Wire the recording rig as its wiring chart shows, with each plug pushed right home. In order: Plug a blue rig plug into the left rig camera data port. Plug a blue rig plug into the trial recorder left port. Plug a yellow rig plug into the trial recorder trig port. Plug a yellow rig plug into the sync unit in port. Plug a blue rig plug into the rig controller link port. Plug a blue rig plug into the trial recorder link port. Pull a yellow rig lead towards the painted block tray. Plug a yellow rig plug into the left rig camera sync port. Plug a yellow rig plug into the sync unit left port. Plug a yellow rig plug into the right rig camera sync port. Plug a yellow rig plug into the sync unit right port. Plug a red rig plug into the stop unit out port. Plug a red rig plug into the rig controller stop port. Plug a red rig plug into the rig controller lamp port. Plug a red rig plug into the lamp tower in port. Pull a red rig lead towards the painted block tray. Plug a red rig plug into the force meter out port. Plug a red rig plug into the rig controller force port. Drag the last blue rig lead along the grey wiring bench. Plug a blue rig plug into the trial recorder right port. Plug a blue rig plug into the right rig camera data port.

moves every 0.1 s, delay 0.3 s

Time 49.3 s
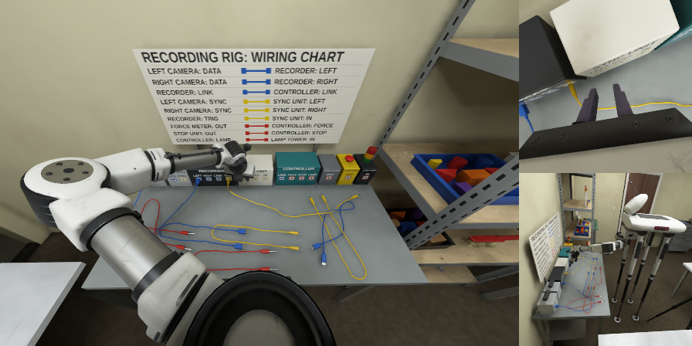C546 R488641380507593537598501480028e428552295 E500546

R563501493500513499500e527505531
R562501494500513499500e529506531
R562501495501512500500e531507531
R563502496501512500500e535508531
R563503497500512499500e538509530
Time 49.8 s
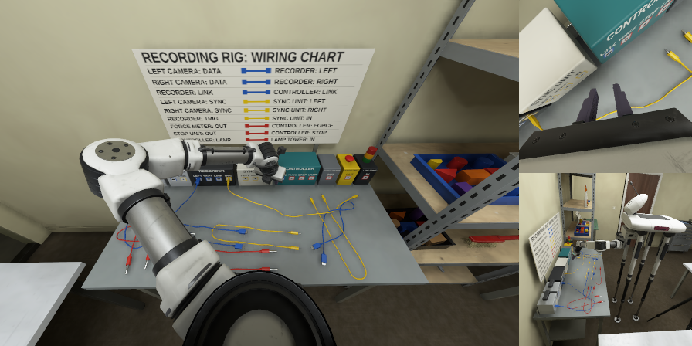C546 R520640376517592534590500456028e439553310 E500546

R563503497500512499500e539511528
R562504497500512499500e542510526
R562505497501513500500e544511524
R562505498501513500500e547513522
R562506498500513499500e548514519
